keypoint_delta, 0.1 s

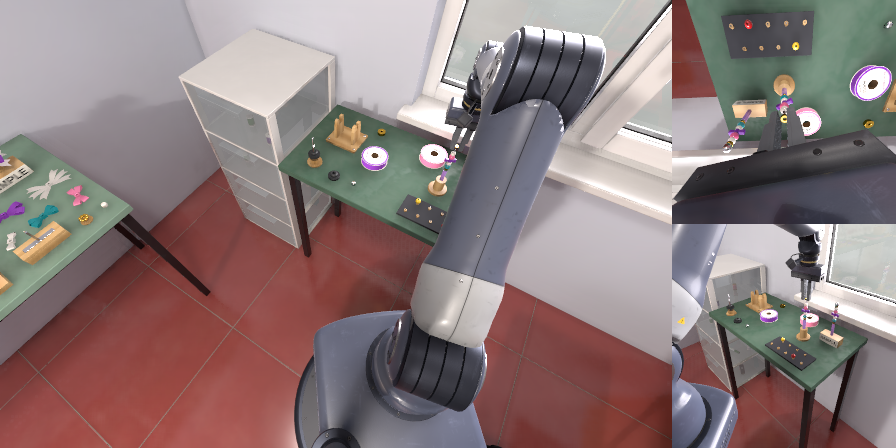R 325 564 603, 0 100 1, -95 0 30, 11. Base. Camera 755, 0 85 53, 100 0 0

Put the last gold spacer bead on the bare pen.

R500505500496499501504499498 B500500500
